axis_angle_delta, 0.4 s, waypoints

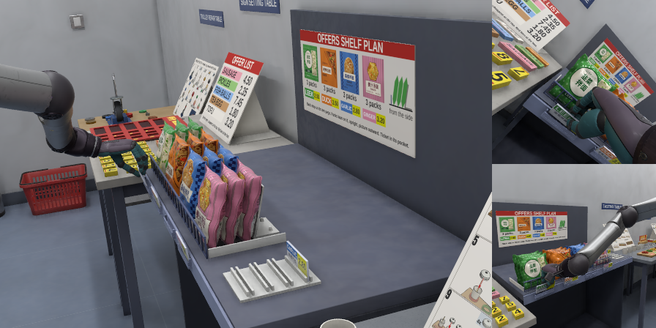R 528 517 27, 46 -5 -89, 89 8 46, 0, tips 15 38 124, 21 53 126, 4 52 125, -12 50 122, -28 50 109. Base. Camera 344 -1134 527, 28 91 -30, 95 -31 -8

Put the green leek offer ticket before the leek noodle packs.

position: 1.3 0.1 -0.4; rotation: 0.65 -0.76 -0.01 0.4; thumb: -0.1 1.2 -0.4; index: -0.1 -0.8 -0.3; middle: 0.0 -0.2 -0.1; ring: 0.0 -0.2 -0.1; little: 0.0 0.0 0.0
base: 0.0 0.0 0.0
